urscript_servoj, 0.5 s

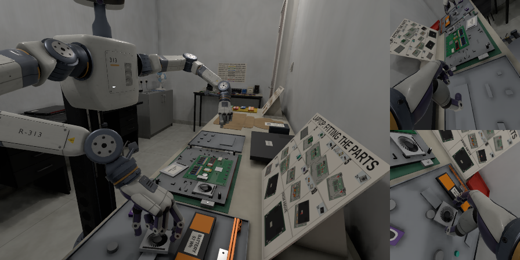R joints 38 75 -62 111 43 -44 33, 503 -373 29, 3 -14 -99, 96 26 0, 67, tips 15 7 125, 24 89 126, 6 88 125, -10 40 65, -21 39 59. L joints 107 67 -132 96 -46 45 107, 495 323 91, 0 0 -100, -27 96 0, 34, tips 15 -13 109, 15 -80 110, 6 -44 75, -10 -40 66, -21 -39 60. Torso joints 711. Base. Camera 693 -665 380, -32 90 -30, 94 34 3
servoj([0.6583, 1.3138, -1.0772, 1.9413, 0.7449, -0.7609, 0.5700]) # right
rq_move(78) # right
set_thumb([0.015, 0.007, 0.125]) # right
set_index([0.024, 0.089, 0.126]) # right
set_middle([0.006, 0.088, 0.125]) # right
set_ring([-0.010, 0.040, 0.065]) # right
set_little([-0.021, 0.039, 0.059]) # right
servoj([1.8625, 1.1727, -2.2974, 1.6756, -0.7986, 0.7774, 1.8647]) # left
rq_move(165) # left
set_thumb([0.015, -0.013, 0.109]) # left
set_index([0.015, -0.080, 0.110]) # left
set_middle([0.006, -0.044, 0.075]) # left
set_ring([-0.010, -0.040, 0.066]) # left
set_little([-0.021, -0.039, 0.060]) # left
set_torso([0.711])
set_base([0.000, 0.000, 0.0000])

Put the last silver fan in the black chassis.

servoj([0.6441, 1.3060, -1.0829, 1.9205, 0.7357, -0.7395, 0.5685]) # right
set_thumb([0.015, 0.006, 0.125]) # right
set_index([0.024, 0.088, 0.126]) # right
set_ring([-0.010, 0.040, 0.066]) # right
set_little([-0.021, 0.039, 0.060]) # right
rq_move(166) # left
set_base([0.000, 0.000, -0.0001])
